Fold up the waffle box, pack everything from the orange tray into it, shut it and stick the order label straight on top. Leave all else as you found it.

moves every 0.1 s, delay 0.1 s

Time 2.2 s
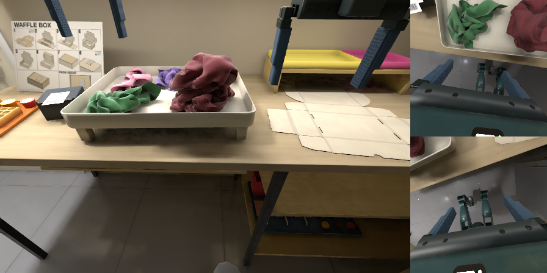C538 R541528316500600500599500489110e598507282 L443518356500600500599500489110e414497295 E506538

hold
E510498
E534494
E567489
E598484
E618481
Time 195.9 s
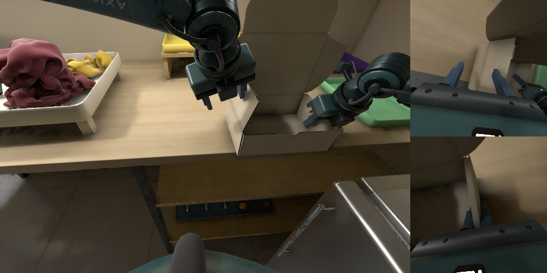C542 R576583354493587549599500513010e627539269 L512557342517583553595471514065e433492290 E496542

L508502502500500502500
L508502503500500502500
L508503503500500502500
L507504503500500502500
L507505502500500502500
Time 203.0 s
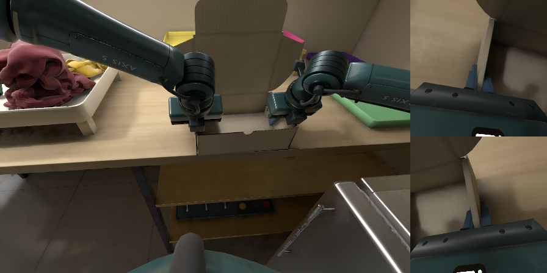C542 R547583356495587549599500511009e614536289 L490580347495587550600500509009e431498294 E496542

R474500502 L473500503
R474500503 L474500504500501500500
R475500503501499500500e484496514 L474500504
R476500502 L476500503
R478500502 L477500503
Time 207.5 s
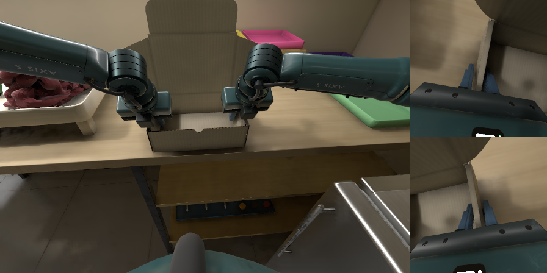C542 R523580358495586550599500510022e596533304 L466580351496587550600500507022e407504289 E496542

R501499499503501497508 L497498510505500508500
R501498499504502496500 L497500508505500509500
R501498500504502495500 L498503503504500508500
R502501500504501495500 L499505500
R502504501505500495500 L500507500501500501500
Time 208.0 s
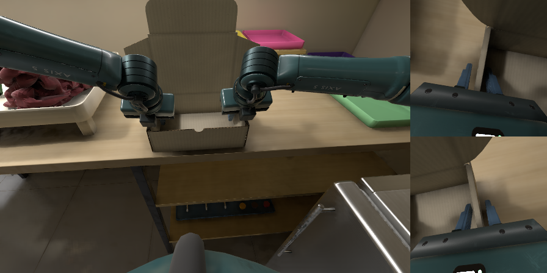C542 R523580358502583555599492508030e594531305 L465581354485582556599512508030e413502291 E496542

R501506501503500496500 L500507500
R500507500 L500507500
R500507500 L500508500
R500508500 L499509500
R500509500 L499509500
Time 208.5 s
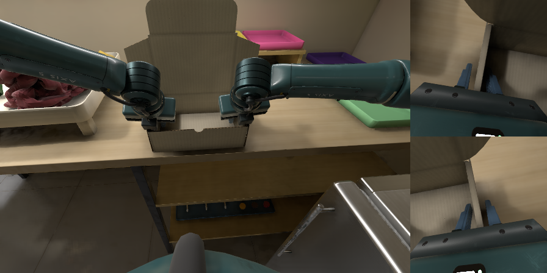C542 R524582358506581558599488507030e593532306 L465582354486582556599512508030e413503292 E496542

R500510500 L499509500
R501510500
hold
hold
hold
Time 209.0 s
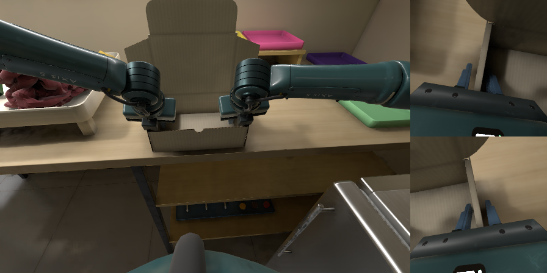C542 R524582358505582557599488507030e593532306 L465582354486582555599512508030e413504292 E496542

R500504500501500501500 L500504500501500499500
R500500500500500502500 L500499500500500498500
R499496500499500503500 L501495500500500497500
R499491499499500503500 L501490499500500497500
R499482496499500503500 L501482496499500497500
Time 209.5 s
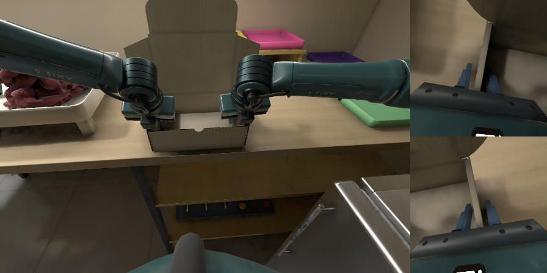C542 R523581358503584555599492507030e594532305 L465581353489584553599508508030e411503290 E496542

R500476493498500503500 L501476494499500497500
R500473493498500503500 L502474493499500497500
R500474492498500503500 L502473492498500497500
R499474492498500503500 L502474492497500497500
R500474491497500503511 L499475491498500497516e493491488
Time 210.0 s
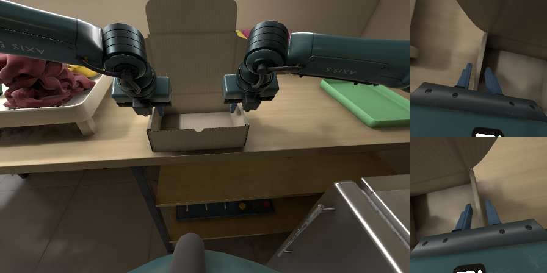C542 R523568354498586552600498508030e596526303 L466568349494586551600503507030e406499285 E496542

R502478485497500502500 L489480486498500498500
R503482477497501500521 L478485481498500499527
R503483474497501499500 L473487478498500499500
R504484474497500500514 L472487478497500500525
R504484475497500500500 L473487478497500500500
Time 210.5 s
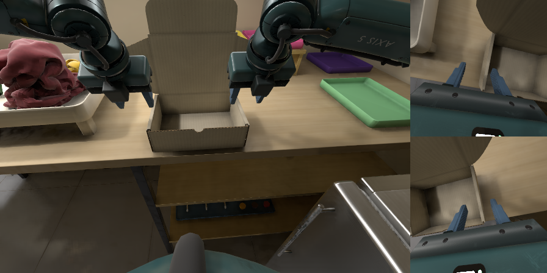C542 R524557343497588547600500507057e599521299 L456558340497588548600500507066e394498273 E496542

R504484475497500500514e504487493 L474487477497500500524e477503473
R503484475497500499500 L473488477
R504485476497501499500 L473488478498500500524
R502491485 L473488478497500500500
R501498495499500500500 L475489480497500500500
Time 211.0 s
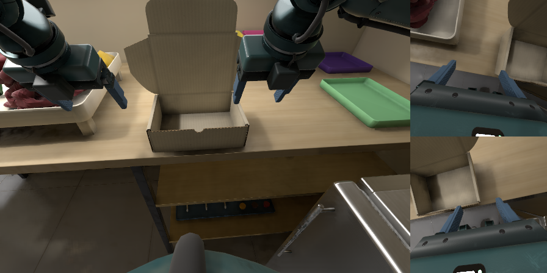C542 R526548330497590543600500506075e600516296 L441551328497590544600500507107e381502258 E496542

L485494488
L495498496
R500500501
hold
hold
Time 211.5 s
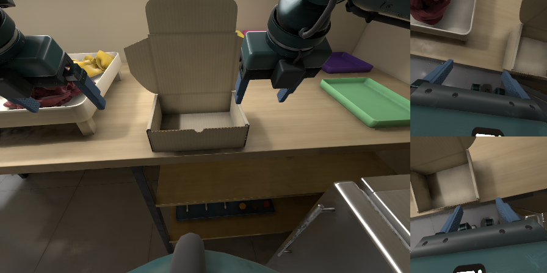C542 R526548330497591542600500507075e600516296 L436548323497591542600500507110e378504255 E496542

hold
B500502500
B500504500
B500505500
B500506500
B500507500
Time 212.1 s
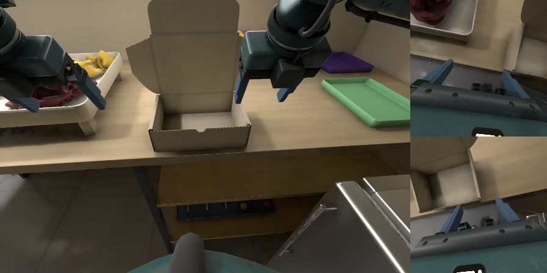C542 R526548330497591542600500507075e600516296 L436548323497591542600500507110e378504255 E496542

B500508500
B500510500
B500511500
B500512500
B500513500
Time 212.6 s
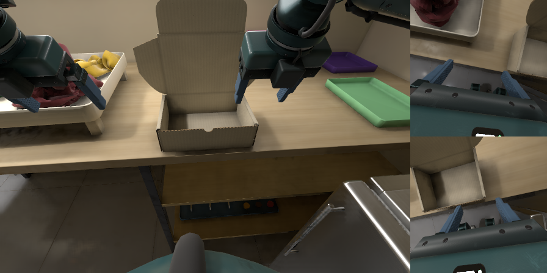C542 R526548330497591542600500507075e600516296 L436548323497591542600500507110e377504255 E496542

B500515500
B500516500
B500517500
B500518500
B500520500
